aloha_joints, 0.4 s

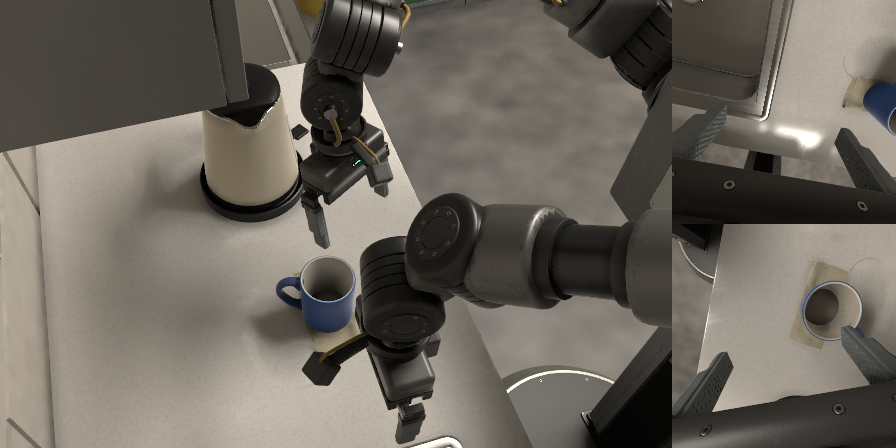R joints 118 38 -115 110 -69 26 42, 487 -245 175, -9 15 -98, 86 50 0, 110. L joints 135 -10 -141 92 -29 42 -165, 527 16 203, 0 0 -100, 0 -100 0, 110. Torso joints 781. Camera 675 306 953, -17 -56 -81, -96 29 0
[2.349, -0.169, -2.465, 1.603, -0.498, 0.737, -2.885, 1.00, 2.063, 0.663, -1.999, 1.913, -1.213, 0.456, 0.725, 1.00, 0.781]

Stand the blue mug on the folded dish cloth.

done
